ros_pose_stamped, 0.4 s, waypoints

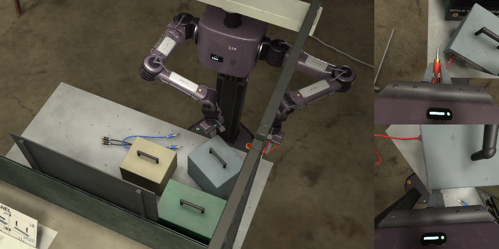R 366 43 188, 4 14 -99, 86 -51 -3, 0. L 406 302 282, 34 -3 -94, -9 -100 0, 17. Base. Camera 1445 323 2046, -50 -19 -85, -37 93 0
right_pose: {position: {x: 0.3661, y: 0.0429, z: 0.1880}, orientation: {x: -0.866, y: -0.494, z: -0.054, w: 0.049}}
right_gripper: {position: 0.0000}
left_pose: {position: {x: 0.4061, y: 0.3020, z: 0.2821}, orientation: {x: 0.983, y: -0.046, z: 0.175, w: 0.007}}
left_gripper: {position: 0.0166}
base: {forward: 0.0000, left: 0.0000, turn_left: 0.000}

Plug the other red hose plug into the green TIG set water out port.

right_pose: {position: {x: 0.3699, y: 0.0772, z: 0.1931}, orientation: {x: -0.882, y: -0.460, z: -0.081, w: 0.064}}
right_gripper: {position: 0.0001}
left_pose: {position: {x: 0.4073, y: 0.3042, z: 0.2810}, orientation: {x: 0.984, y: -0.046, z: 0.175, w: 0.008}}
left_gripper: {position: 0.0004}
